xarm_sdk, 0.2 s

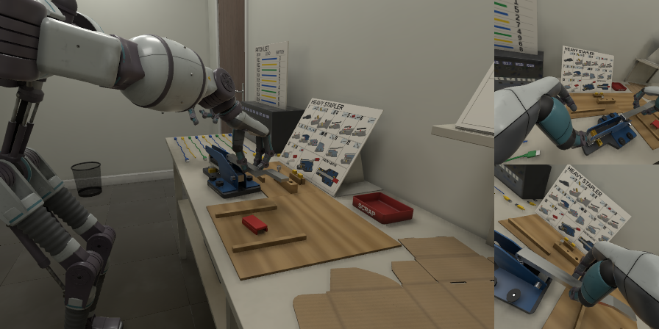R 669 -289 114, 1 -2 -100, 94 34 0, 17, tips 21 38 153, 29 75 155, 6 76 154. L 546 83 191, 11 -69 -71, -99 -16 0, 34, tips 21 -20 153, 21 -95 154, 9 -55 93. Camera 534 -1143 385, 14 95 -30, 99 -14 0
right.set_servo_cartesian([669.4, -288.7, 114.0, 180.0, 1.3, 109.6])
right.set_gripper_position(123)
right.move_thumb(21.4, 38.4, 153.3)
right.move_index(29.3, 75.5, 154.9)
right.move_middle(5.9, 76.5, 154.3)
left.set_servo_cartesian([545.6, 82.6, 190.9, 179.9, -44.6, -80.5])
left.set_gripper_position(245)
left.move_thumb(21.1, -20.3, 153.3)
left.move_index(21.4, -95.3, 154.5)
left.move_middle(8.7, -54.6, 93.1)

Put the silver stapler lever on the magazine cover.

right.set_servo_cartesian([665.5, -277.5, 114.4, 180.0, 1.3, 109.6])
right.set_gripper_position(16)
right.move_thumb(24.3, 64.7, 144.5)
right.move_index(29.7, 58.4, 148.5)
right.move_middle(6.4, 68.6, 151.1)
left.set_servo_cartesian([545.3, 82.9, 191.1, 179.9, -44.7, -80.5])
left.set_gripper_position(247)
left.move_thumb(21.2, -20.0, 153.3)
left.move_index(20.8, -95.8, 154.4)
left.move_middle(8.6, -54.5, 93.1)
